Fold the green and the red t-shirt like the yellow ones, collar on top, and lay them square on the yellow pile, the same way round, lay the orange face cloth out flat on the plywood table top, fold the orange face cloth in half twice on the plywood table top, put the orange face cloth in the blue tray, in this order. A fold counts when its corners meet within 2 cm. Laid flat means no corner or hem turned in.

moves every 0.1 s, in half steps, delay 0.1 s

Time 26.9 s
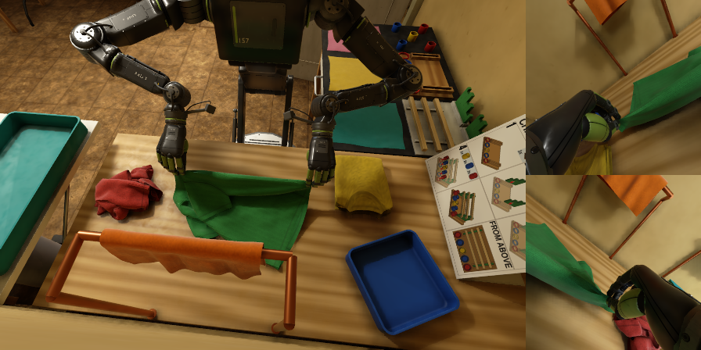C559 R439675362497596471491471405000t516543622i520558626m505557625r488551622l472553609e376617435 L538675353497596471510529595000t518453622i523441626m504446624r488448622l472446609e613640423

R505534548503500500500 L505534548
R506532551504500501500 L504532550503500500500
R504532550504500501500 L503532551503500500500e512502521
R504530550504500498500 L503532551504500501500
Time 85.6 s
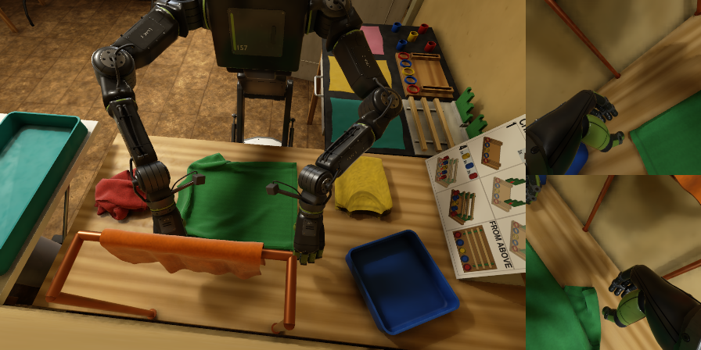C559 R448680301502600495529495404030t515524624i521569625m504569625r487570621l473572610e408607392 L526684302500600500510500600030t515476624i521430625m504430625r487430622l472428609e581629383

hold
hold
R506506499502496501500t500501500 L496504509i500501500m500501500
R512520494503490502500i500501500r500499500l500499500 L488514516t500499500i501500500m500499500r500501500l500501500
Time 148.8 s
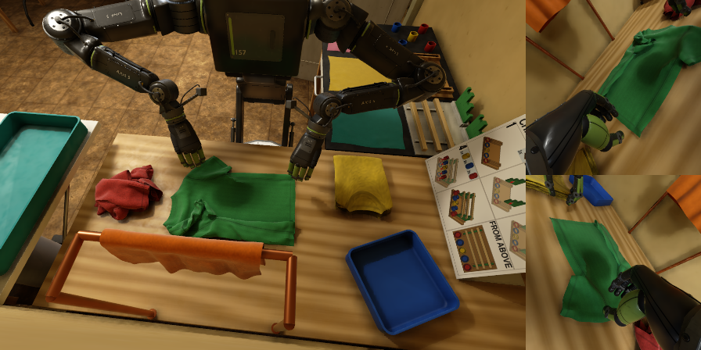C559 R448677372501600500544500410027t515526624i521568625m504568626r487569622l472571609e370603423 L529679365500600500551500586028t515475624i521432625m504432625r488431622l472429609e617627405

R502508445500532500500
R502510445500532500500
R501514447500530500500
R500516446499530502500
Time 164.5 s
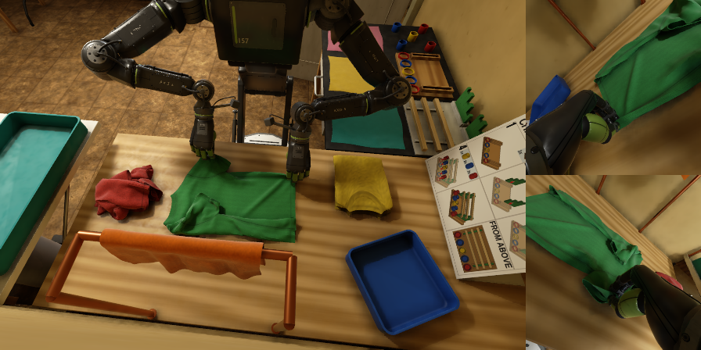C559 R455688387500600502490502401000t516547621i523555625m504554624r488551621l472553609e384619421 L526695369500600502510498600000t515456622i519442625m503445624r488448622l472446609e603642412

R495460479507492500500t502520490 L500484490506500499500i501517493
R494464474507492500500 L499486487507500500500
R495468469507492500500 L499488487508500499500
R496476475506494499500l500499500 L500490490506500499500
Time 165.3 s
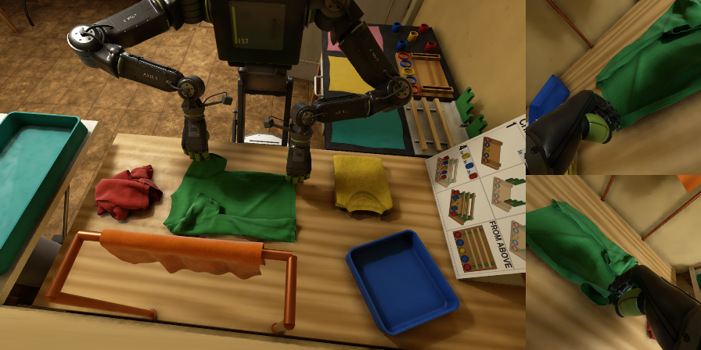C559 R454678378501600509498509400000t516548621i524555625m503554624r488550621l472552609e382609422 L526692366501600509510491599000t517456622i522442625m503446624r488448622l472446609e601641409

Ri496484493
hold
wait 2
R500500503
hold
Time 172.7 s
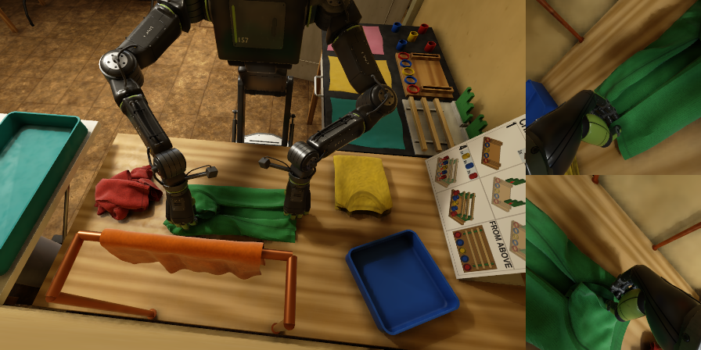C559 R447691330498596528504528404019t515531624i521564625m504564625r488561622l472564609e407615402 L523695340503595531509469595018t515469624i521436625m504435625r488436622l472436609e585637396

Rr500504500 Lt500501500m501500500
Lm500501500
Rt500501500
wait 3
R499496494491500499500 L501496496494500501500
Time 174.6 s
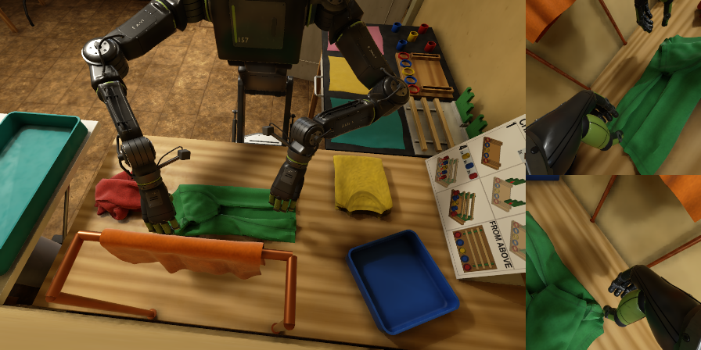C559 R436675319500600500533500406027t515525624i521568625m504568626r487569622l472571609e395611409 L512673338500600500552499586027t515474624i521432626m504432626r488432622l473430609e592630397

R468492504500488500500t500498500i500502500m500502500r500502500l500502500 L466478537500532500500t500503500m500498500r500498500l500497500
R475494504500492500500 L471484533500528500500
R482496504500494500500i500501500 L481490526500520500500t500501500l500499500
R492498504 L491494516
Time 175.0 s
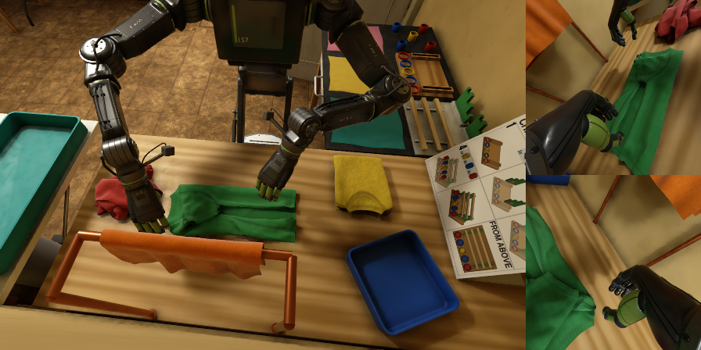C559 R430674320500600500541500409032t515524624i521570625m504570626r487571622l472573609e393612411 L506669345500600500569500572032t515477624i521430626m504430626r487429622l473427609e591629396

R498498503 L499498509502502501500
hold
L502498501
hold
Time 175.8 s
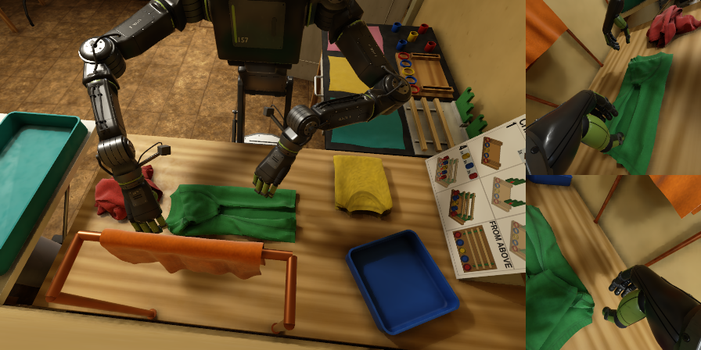C559 R429673319500600499541499409032t515523624i521570625m504570626r487571622l472573609e392612409 L505668345500600500571500570032t515477625i521430626m504430626r487429622l473427609e591629394

R502504494500500500500 B534500500
B535500500
B529500500
B517500500
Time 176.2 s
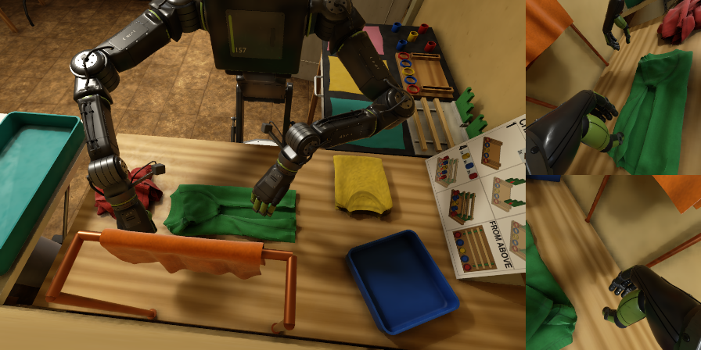C559 R428675302500600500541500409032t515523624i521570625m504570626r487571622l472573609e391612395 L503670328500600502571499570032t515477625i521430626m504430626r487429622l473427609e589629380

hold
hold
hold
hold
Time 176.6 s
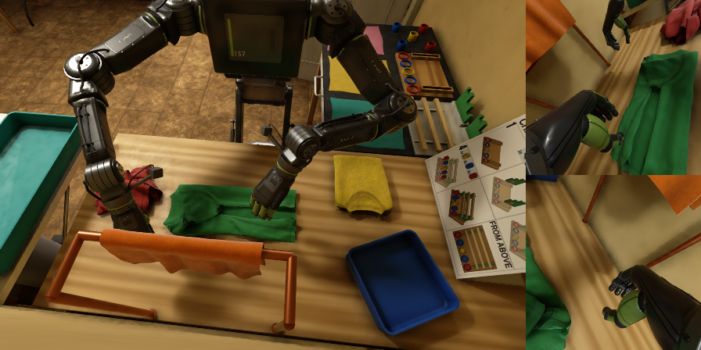C559 R428673304500600499541499409032t515523624i521570625m504570626r487571622l472573609e390612395 L503668330500600500571500570032t515477625i521430626m504430626r487429622l473427609e590629379

hold
hold
hold
hold
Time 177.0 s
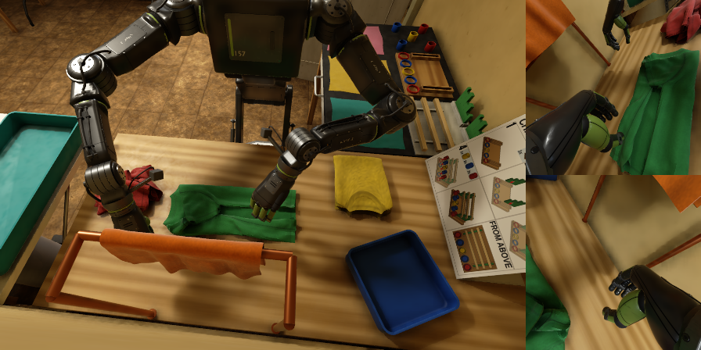C559 R428674302500600500541500409032t515523624i521570625m504570626r487571622l472573609e391612394 L503669328500600501571499570032t515477625i521430626m504430626r487429622l473427609e589629378

hold
R500496503
R512498504500498500500 L505500506500502500500
R534500507500494500500 L514500515500504500500
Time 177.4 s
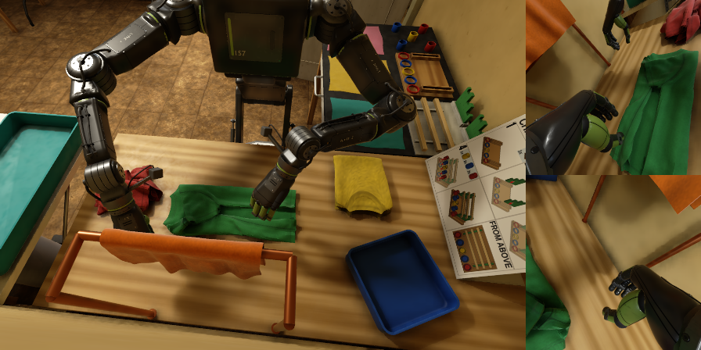C559 R428674303500600499542499409032t515523624i521570625m504570626r487571622l472573609e391612394 L503669329500600501571500570032t515477625i521430626m504430626r487429622l473427609e590629379

R561500514500488500500 L527500527500506500500
R586498517500484500500 L537502541500508500500
R600498518500482500500 L542506547500510500500
R603498517502480501500e541496470 L542508545499512502500
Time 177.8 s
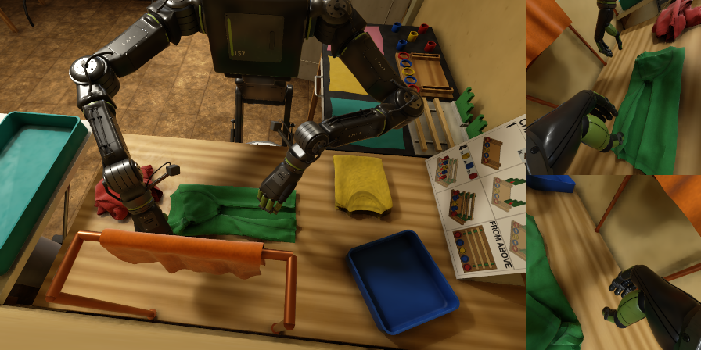C559 R445674305501600500552499414032t515523624i521570625m504570626r487571622l472573609e395613391 L511670337500600500575500566032t515477625i521430626m504430626r487429622l473427609e598628384

R602500519502480501500 L538510540500512500500
R598498518500480500500 L536512536500510500500
R596500517500480500500 L532512530500508500500
R596500517500480500500 L529514531500508500500
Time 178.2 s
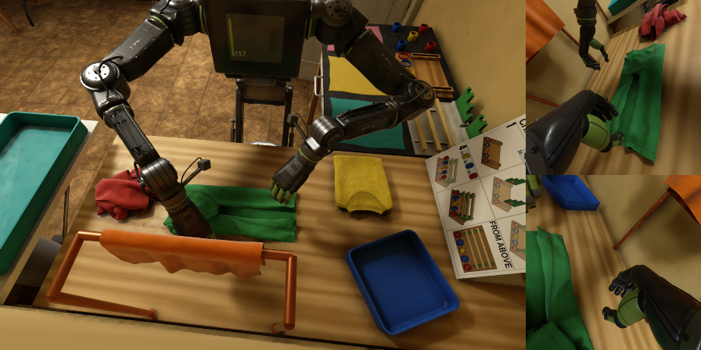C559 R467675308500600500564501423032t515523624i521570625m504570626r487571622l472573609e405613385 L519673344500600500580500560032t515477625i521430626m504430626r487429622l473427609e607628392

R597500515500480500500e557502475 L526514529500508500500
R598498514498480499500 L524516525500508500500
R598498511498480499500 L520518520500508500500
R598504511500480500500 L514520518501506498500
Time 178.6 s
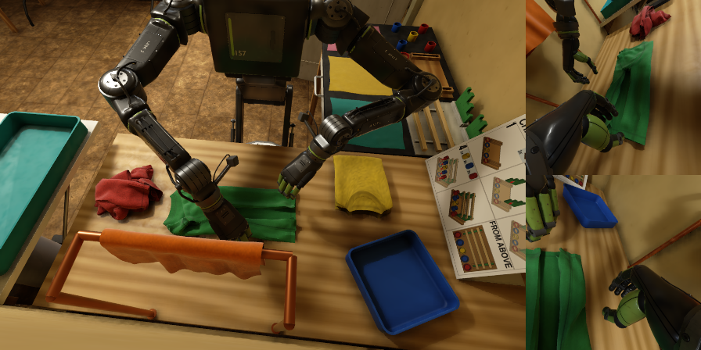C559 R489675311500600500575500434032t515523624i521570625m504570626r487571622l472573609e418614379 L524677349500600500584501555032t515477625i521430626m504430626r487429622l473427609e612627398

R598508511500480500500 L512518514500506500500
R597518513498482499500 L511522513500506500500
R593530515498482499500e586522493 L509524511500504500500
R588536514498482499500 L506524509500504500500
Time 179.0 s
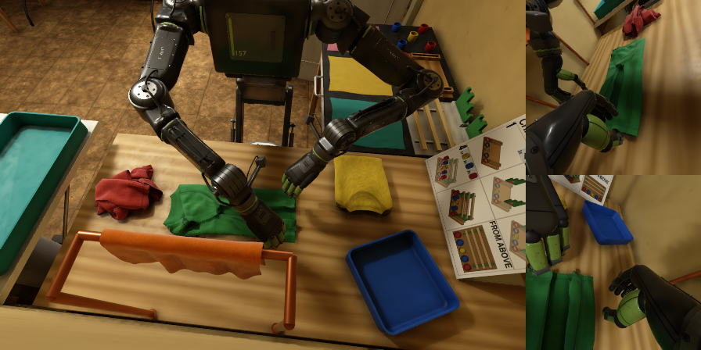C559 R511680313500600500584501446032t515523624i521570625m504570626r487571622l472573609e436618376 L527682351500600500586500551032t515477625i521430626m504430626r487429622l473427609e614628401

R577534513500484500500 L503522507500504500500
R559526510500488500500 L502518504
R537516507498494499500 L500512503500502500500
R514506505498498499500
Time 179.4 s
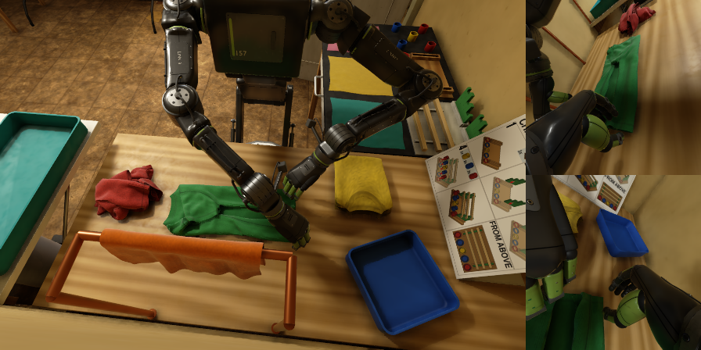C559 R525686314500600501589501454032t515523624i521570625m504570626r487571622l472573609e451623378 L528686352499600500587501549032t515477625i521430626m504430626r487429622l473427609e614629402

hold
hold
hold
hold
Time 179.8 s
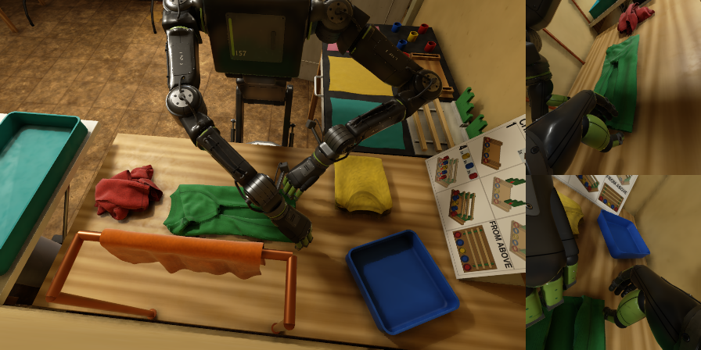C559 R525686314500600500589500454032t515523624i521570625m504570626r487571622l472573609e452623378 L528686352499600500587500549032t515477625i521430626m504430626r487429622l473427609e614629402

R500504503499498502500 L499506502499504502500
R498514503500498503500 L497516500498506503500
R498528503504498505500 L498528499495510507500
R496534502503496507500 L498534499494514508500
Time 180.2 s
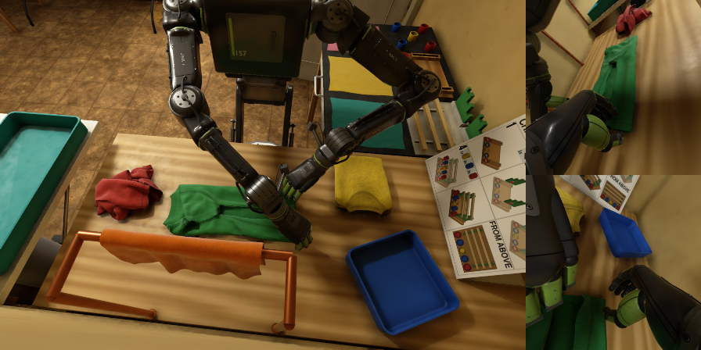C559 R525690314497600501589503455032t515523624i521570625m504570626r487571622l472573609e455625379 L528690352497600498589504545032t515477625i521430626m504430626r487429622l473427609e614630402

R495532504503496507500 L498530499495512507500
R495522504 L497520498497508505500
R497510505500498503500 L497510500498504503500
hold
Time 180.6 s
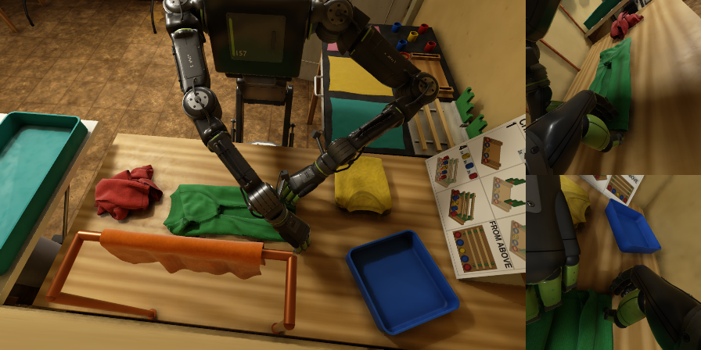C559 R524696314494600503590507457032t515523624i521570625m504570626r487571622l472573609e461627381 L528696351492600496592508539032t515477625i521430626m504430626r487429622l473427609e613632403

hold
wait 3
L496496502
R495496504
hold
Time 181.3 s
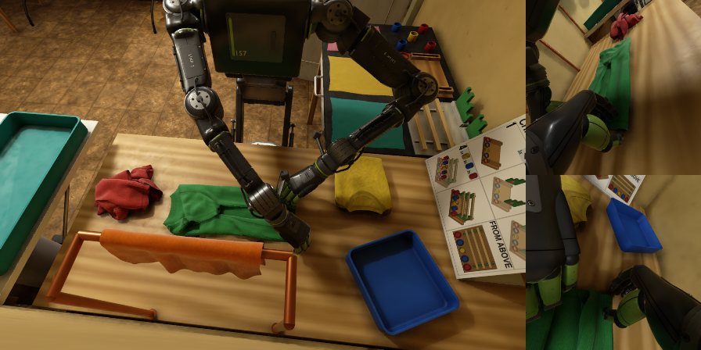C559 R524696314493600503590507457032t515523624i521570625m504570626r487571622l472573609e461627381 L528695351492600496592509539032t515477625i521430626m504430626r487429622l473427609e613632403

hold
hold
hold
R498500506 L498502503
R497504505 L496504502
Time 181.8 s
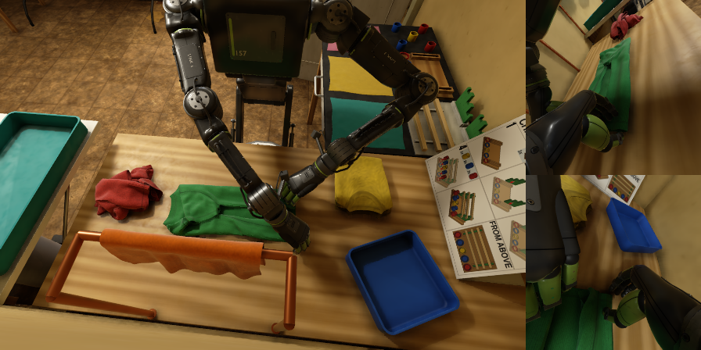C559 R524696314493600503590507457032t515523624i521570625m504570626r487571622l472573609e461627380 L527696351492600496592509539032t515477625i521430626m504430626r487429622l473427609e613632403

R497506505 L496506502
R498504503 L499506502
R498504503 L499506502
R498504506 L499506502
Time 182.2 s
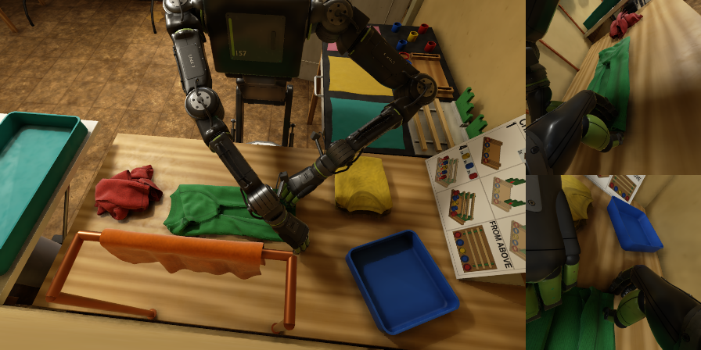C559 R524698314493600503590507457032t515523624i521570625m504570626r487571622l472573609e462628381 L527697351492600496592509539032t515477625i521430626m504430626r487429622l473427609e613633403

R498504506 L498506503
R495506504m500499500r500496500l500496500 L498506503t500498500i500502500m500501500r500506500l500506500
R495506504t500506499i500497500m500498499r500494500l500494500 L497506500t501493499i500504499m500502499r500507500l500508500
Rt501513497i500494499m500496499 Lt501492498i500505499
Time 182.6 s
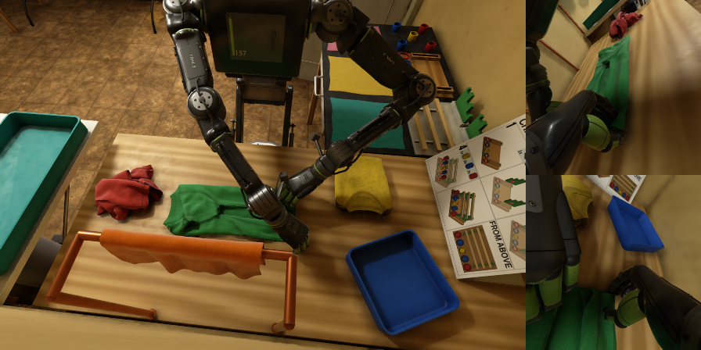C559 R524698315494600502590506457031t515524624i521570625m504569625r487568622l472570609e463628382 L527698351492600496592509539030t515477625i521432626m504431625r487434622l472432609e613634403

R495506504t501517496i500492499m500495499 Lt500497500i500500499m500501500r500498500l500498500
Rt501517496i500490498m500495499r500498500l500498500 Lt500501500i500499500r500499500l500499500
R494506505t501514496i499490498m500495499r500498500l500498500 Lt500496500i500502500m500501500r500502500l500501500
Rt501508498m500495499r500496500l500496500 L499506502t501489497i500506499m500502499
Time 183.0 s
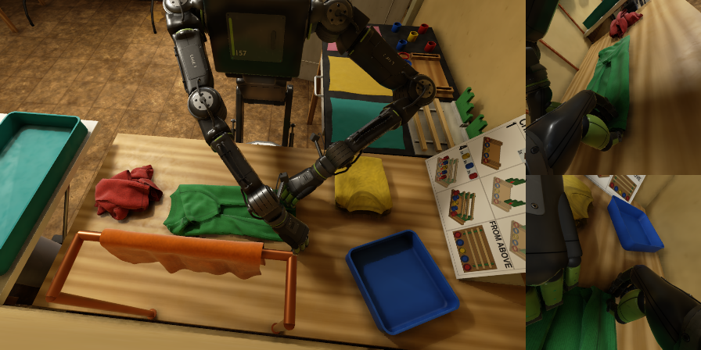C559 R524699315494600502590506457004t516543620i521560623m504563624r487564622l472566609e463629382 L527698350492600496592509539023t515471624i521434625m504432625r487434622l472433609e612634402

Rt500500501i500497500m500497500r500496500l500496500 Lt501484495i500509498m500504499l500503500
R495504504t500495502i500500501m500499501r500496500l501496500 Lt501487496r500502500l500502500
Rt499493503i500501501r500497500l501497500 Lt500496499i500505499r500502500l500502500
Rt499493502i500502501r500497500l500497500 Lt500502501i500502500r500502500l500502500
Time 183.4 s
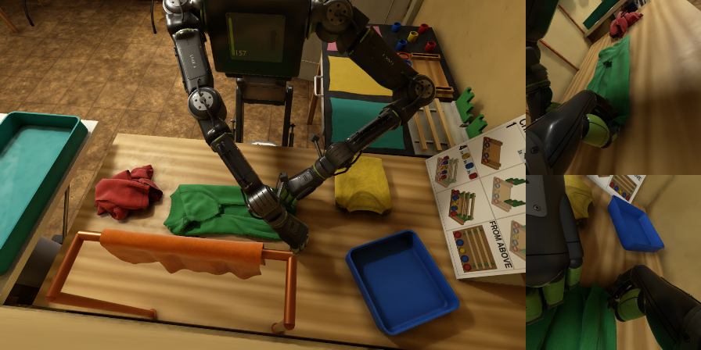C559 R524699315494600502590506457003t516541621i520558623m504560624r487560622l473561609e464629382 L527699350492600496592509539004t516458620i521440623m504436624r488438622l472436609e612634402

R494506505t499494502 L502506504t500506503i500500501m500500501r500502500l500502500
Rt500495502i500503502m500501501 Lt500507503i500499501l500502500
Rt500496502 Lt499506502r500502500
Rt500496501i501504501 Lr500502500l500502500
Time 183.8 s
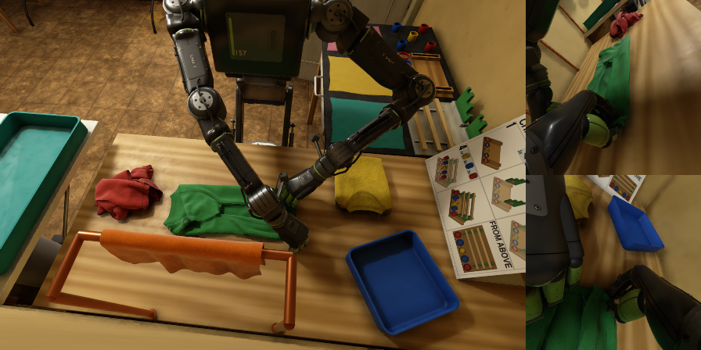C559 R524699315494600502590506457009t515536623i520559624m504561624r487558622l472559609e463629382 L527698350492600496592509539011t516464623i521440624m504436624r488440622l472438609e612634402

Rm500501501r500501500l500501500 L500508503
Rt500497501i501503501r500503500l500503500 Lt500499500
R495506507r500504500l500504500 Lt501494499i500503500m500502500
L502506501t501487496i499506498m500504499
Rt500497501 Lt501487495i499507498
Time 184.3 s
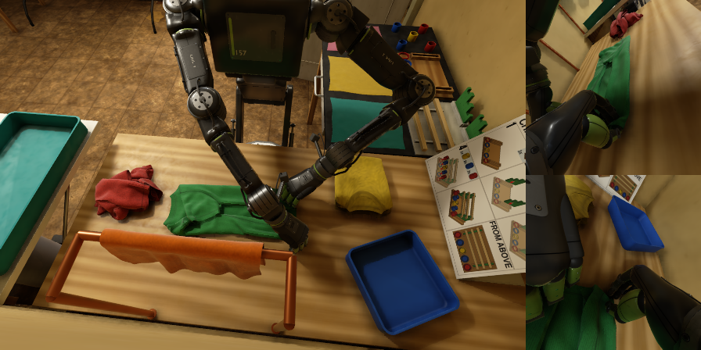C559 R524698315494600502590506457011t515534624i521560624m504561625r487561622l472563609e463629381 L527698350492600496592510539009t516463623i521441624m504437624r488441622l472440609e612634402

R497506505t500500501i500499501m500498501r500498500l501498500 L500508503t501487495i499508497m500504499r500501500l500501500
Rt500503499i500501500m500499500r500495500l501495500 L500506503t502488495i500509497m500504499
R495506507t501510497i500497499m500498499 Lt502488495r500501500
R495506507t501515495i500494498m500496498r500496500l500496500 Lm500504499r500501500l500501500
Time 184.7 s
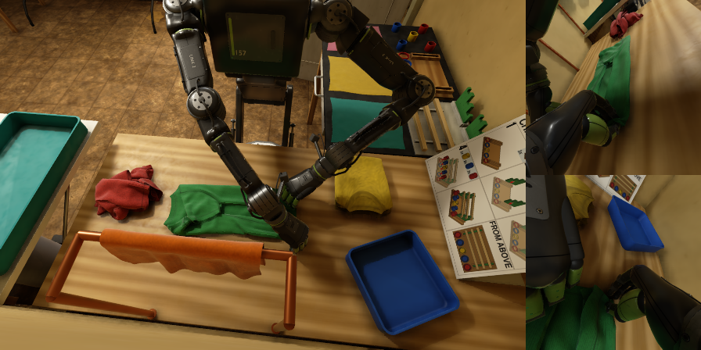C559 R524698315494600502590507457009t515535624i521559625m504560625r487558622l473560609e463629381 L527699350492600496592509539001t516457621i521442624m504440624r488442622l472441609e612634402

Rt502515495i500493498 Lt502485494i499511497m500505499r500501500
Rt502520491i499490496m500494498 L500508503t502482492i499513496r500501500
R497504505t503520490i499489496 Lt502481491m501506498r500501500l500501500
Ri499488496m500496499r500499500l500499500 L502506501t503479490i499514495m501507498r500502500l501502500
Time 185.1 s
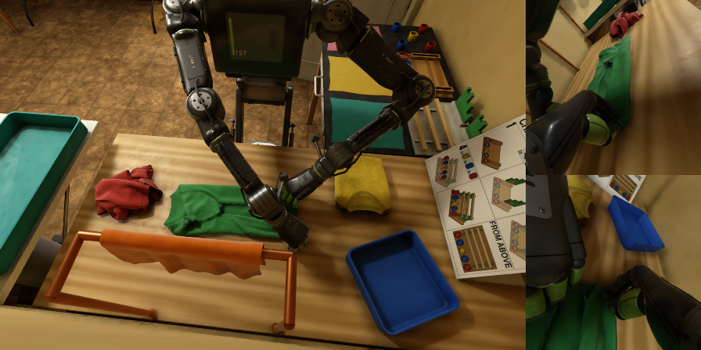C559 R524699315494600502590507457000t515546621i521557624m504555623r487556622l473557609e463629381 L527698350492600496592509539000t516457621i521443624m504441624r488444622l472441609e612634402

R497506505t504517491
Ri499487495m501497499r500498500l500499500 Li499515494r500502500l500502500
Rt504516492m501497499l500499500 L502506501501500498500m500507497
Rt504516492i499487495m500496499l500498500 Lt503478489i500516494l500501500
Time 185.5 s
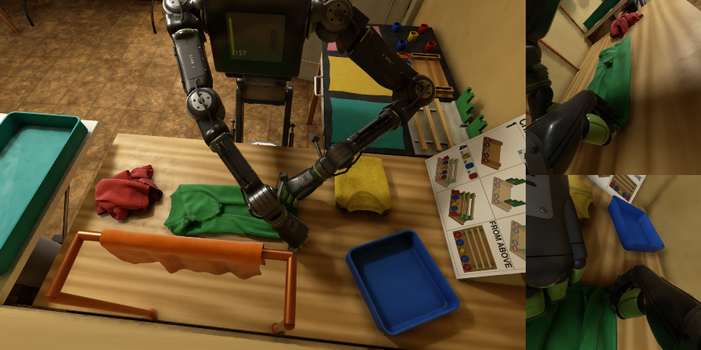C559 R524699315494600502590506457000t514549619i521556624m504553623r487554622l472556609e462629381 L527698350492600496592509539000t516457622i520443625m504442624r488446622l472444609e612634402

Rr500499500 Lr500501500
hold
Rt504516492i499486495r500499500 Lr500501500l500501500
hold
Rm501496498
Rt505517492r500499500l500499500
R494506505 L500506503
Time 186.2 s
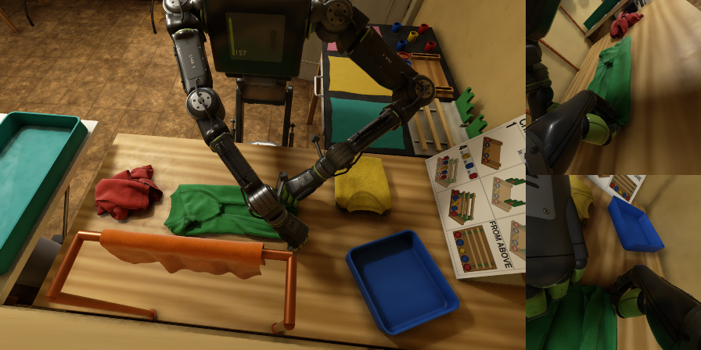C559 R524699315494600502590506457000t514550620i521556624m504553624r487553622l472554609e462629381 L527698350491600496592509539000t516457622i521443625m504442624r488447622l472445609e612634402

R494498505500500500500t505517491i499486494 L499498504502502497500
R493488507i499485494m500495498r500499500l500499500 L498490506t503477489m500507497
R488472506501500498500 L495476507502500494500
R487458508500500497500t505517491 L494462505i499517493r500501500
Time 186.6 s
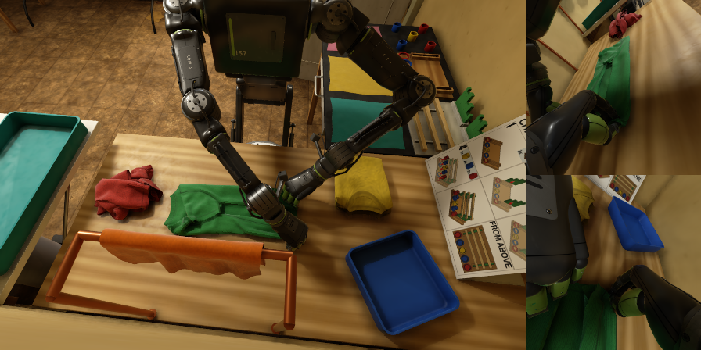C559 R523696315494600503590506457000t514551620i521556625m504553624r487551622l472553609e457628380 L527696350494600498592507538000t516457622i521442625m504443624r488447622l472445609e612633401

R483454507498500496500 L487458505501498496500m501507498l500501500
R478458506498500496500m501494498 L479460505502498497500
R474462506499500494500 L473462503502498497500
R473466503499500494500m501494497r500499500 L473466503501496496500t503477489i500518493m500507497r500501500
